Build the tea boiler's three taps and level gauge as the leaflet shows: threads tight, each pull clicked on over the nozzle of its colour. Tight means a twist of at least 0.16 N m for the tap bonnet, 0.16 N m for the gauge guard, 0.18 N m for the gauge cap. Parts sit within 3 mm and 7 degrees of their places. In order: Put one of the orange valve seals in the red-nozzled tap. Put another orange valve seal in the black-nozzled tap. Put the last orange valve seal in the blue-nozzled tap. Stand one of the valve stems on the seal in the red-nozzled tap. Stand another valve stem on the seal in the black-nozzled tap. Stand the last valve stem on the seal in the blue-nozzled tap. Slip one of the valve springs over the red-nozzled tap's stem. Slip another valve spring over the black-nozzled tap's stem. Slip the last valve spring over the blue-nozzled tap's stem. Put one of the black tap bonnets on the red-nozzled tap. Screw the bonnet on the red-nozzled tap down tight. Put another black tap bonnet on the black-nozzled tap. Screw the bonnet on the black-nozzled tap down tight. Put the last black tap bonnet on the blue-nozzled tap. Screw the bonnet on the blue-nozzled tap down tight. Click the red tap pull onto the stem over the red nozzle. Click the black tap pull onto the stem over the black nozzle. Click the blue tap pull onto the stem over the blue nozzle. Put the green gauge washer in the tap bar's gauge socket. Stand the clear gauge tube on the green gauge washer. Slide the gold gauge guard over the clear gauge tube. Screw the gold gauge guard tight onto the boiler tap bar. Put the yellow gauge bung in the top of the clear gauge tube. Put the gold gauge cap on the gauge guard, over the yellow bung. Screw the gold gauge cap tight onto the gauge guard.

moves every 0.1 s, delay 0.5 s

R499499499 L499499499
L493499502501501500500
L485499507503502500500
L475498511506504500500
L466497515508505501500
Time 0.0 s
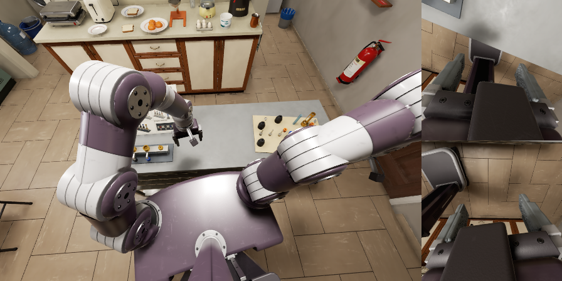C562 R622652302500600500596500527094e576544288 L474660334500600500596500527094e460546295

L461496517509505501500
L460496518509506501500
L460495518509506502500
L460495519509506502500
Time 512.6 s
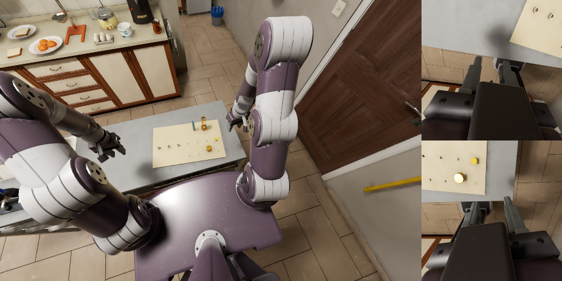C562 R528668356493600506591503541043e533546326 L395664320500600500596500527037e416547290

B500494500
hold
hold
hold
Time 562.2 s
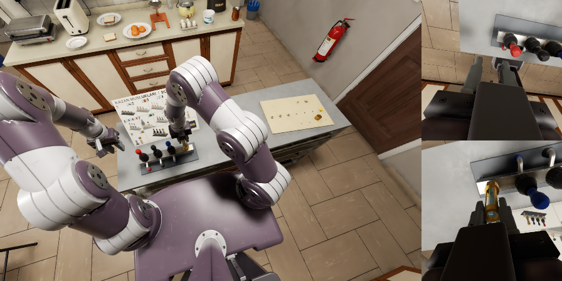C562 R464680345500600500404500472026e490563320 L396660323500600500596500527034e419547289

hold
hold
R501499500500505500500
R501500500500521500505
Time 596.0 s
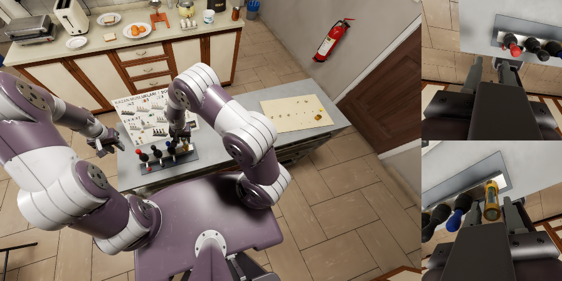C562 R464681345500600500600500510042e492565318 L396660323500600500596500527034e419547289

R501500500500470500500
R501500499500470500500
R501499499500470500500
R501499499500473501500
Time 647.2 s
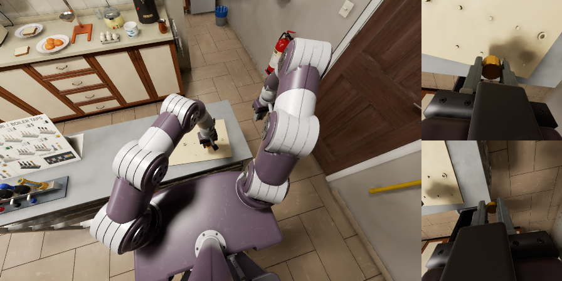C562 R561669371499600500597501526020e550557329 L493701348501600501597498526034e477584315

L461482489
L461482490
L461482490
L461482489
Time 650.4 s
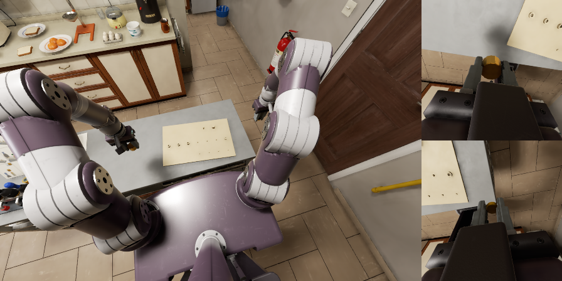C562 R561669371499600500597501526020e550557328 L409663327501600500597499526034e424548292

B499558500
B498561500
R499498498 B499564499
B499567499
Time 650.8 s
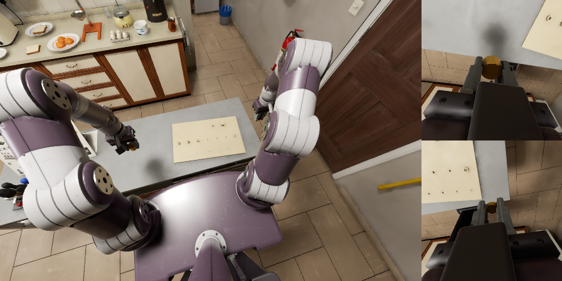C562 R561669371499600500597501526020e550557329 L409663328501600500597499526034e425548292

B499569499
B499571499
B499572499
B498573499
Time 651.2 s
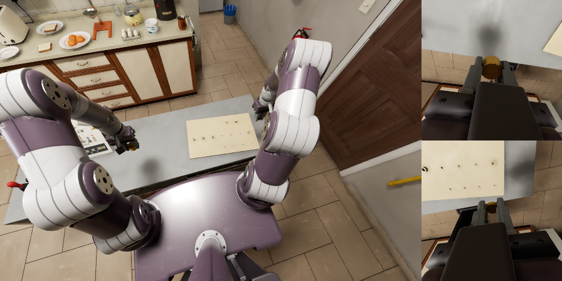C562 R562669371499600500597501526020e551557328 L409663327501600500597499526034e425548292

B498573499
B499573500
B499572500
B498570499
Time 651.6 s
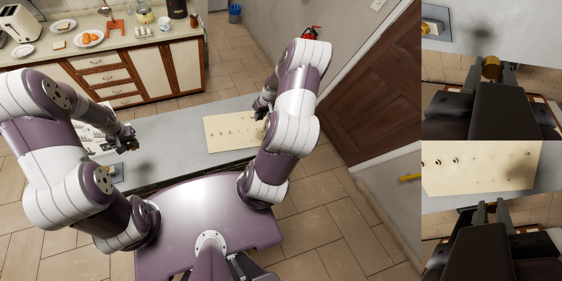C562 R562669371499600500597501526020e551557329 L410663328501600500597499526034e425548292

B499569499
B499567499
B499564499
B499561499
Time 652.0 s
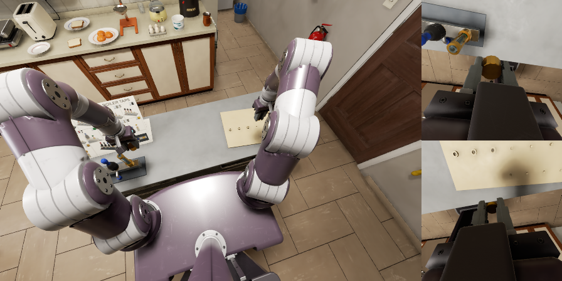C562 R562669371499600500597501526020e551557329 L410663328501600501597499526034e425548292

B499557500
B499553500
B499548499
B499543499
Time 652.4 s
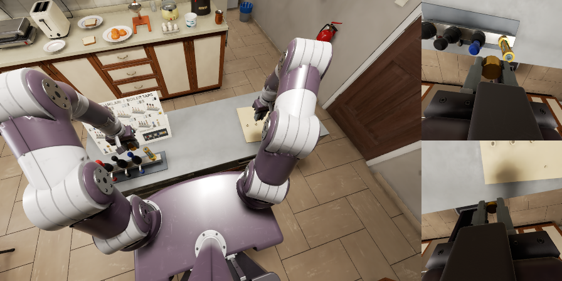C562 R562669371500600500597500526020e551557329 L410663328501600501597499526034e426548292

B499539500
B499534500
B500528499
B500522499
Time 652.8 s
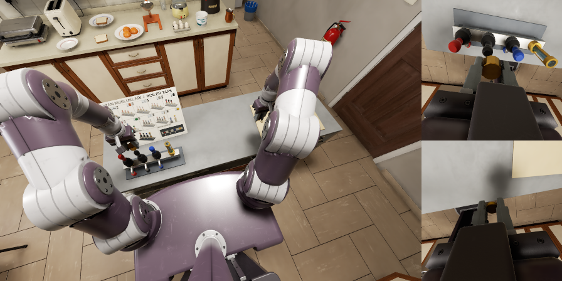C562 R562669371500600500597500526020e551557329 L410663328501600501597499526034e426548292

B500516500
B499510500
hold
hold
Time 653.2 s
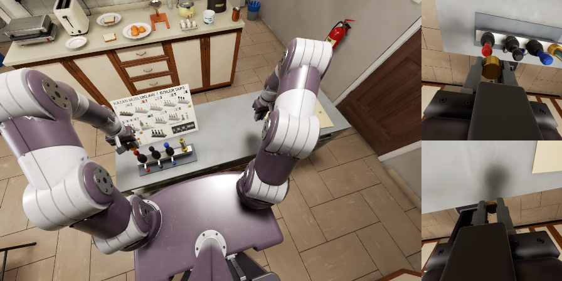C562 R562669371500600500597500526020e551557329 L410663328501600501597499526034e426548292

hold
hold
hold
hold
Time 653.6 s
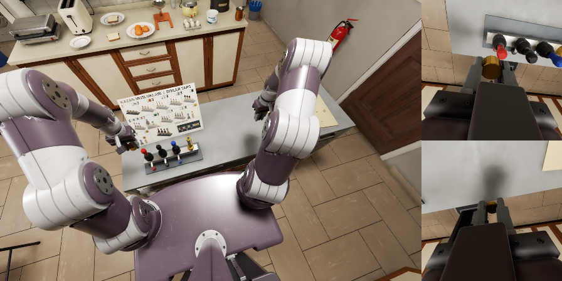C562 R562669371500600500597500526020e552557329 L410663328501600500597499526034e427548292

hold
hold
hold
hold
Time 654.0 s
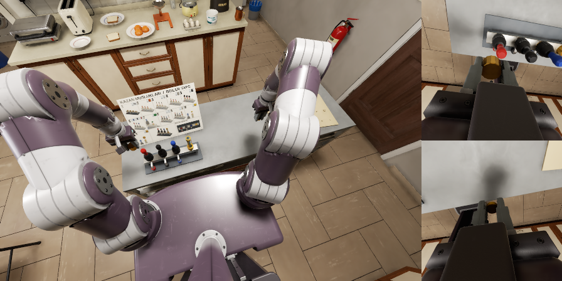C562 R562669371499600500597501526020e550557329 L409663328501600500597499526034e425548292

R490498496
R479498493
R469497490
R461496488
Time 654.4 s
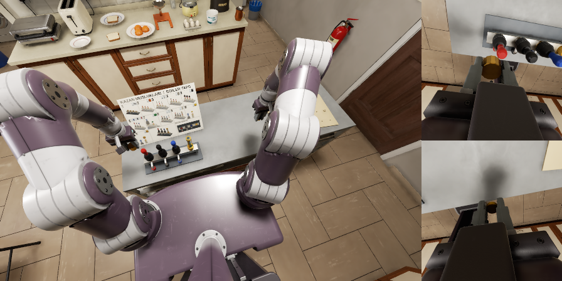C562 R562669371499600500597500526020e551557329 L410663328501600501597499526034e426548292

R458496487
R458496488
R459496487
R459497487500499501500
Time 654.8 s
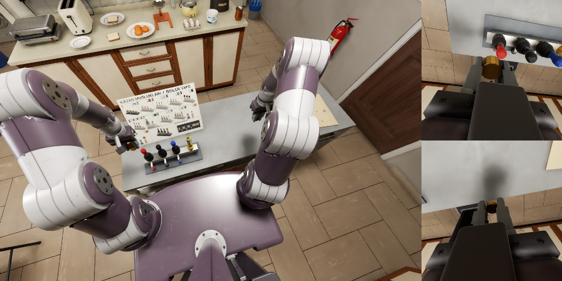C562 R557669370500600500597500526020e548556328 L410663328501600500597499526034e425548292

R459497487
R459497487
R458497487
R458496487
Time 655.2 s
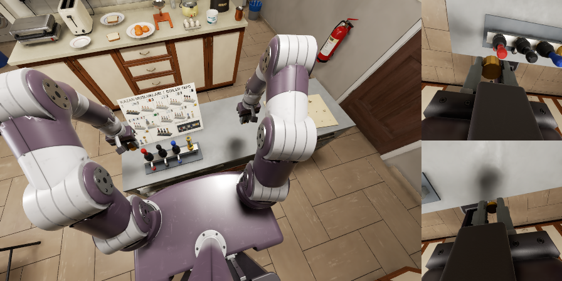C562 R540667365500600500597500526020e538553325 L410663328501600500597499526034e426548292

R458496487
R458496487
R458497487
R458497487499499500500
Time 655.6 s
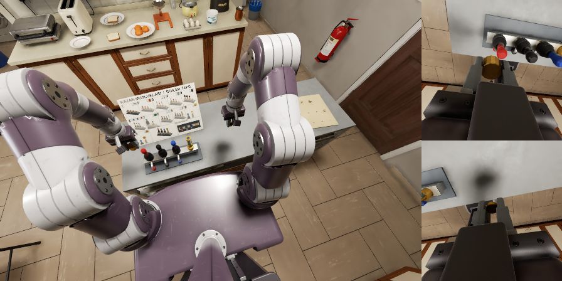C562 R522666360500600500596500526020e529551322 L410663328501600500597499526034e426548292

R458498487
R458500488500500501500
R458502488
R461503488
